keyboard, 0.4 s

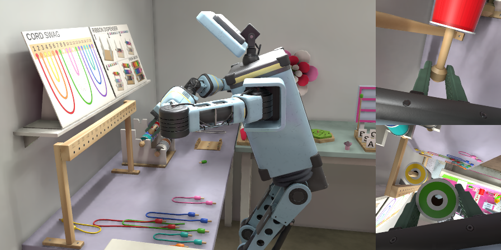R -43 434 1718, -29 37 -88, 86 50 -8, 57. L -164 465 1463, -65 74 17, 73 67 -11, 24. Base. Camera 685, -1 29 96, 100 2 0

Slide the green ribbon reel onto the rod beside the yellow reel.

R> a40 f11 w6 k2 e1 x10 L> x24
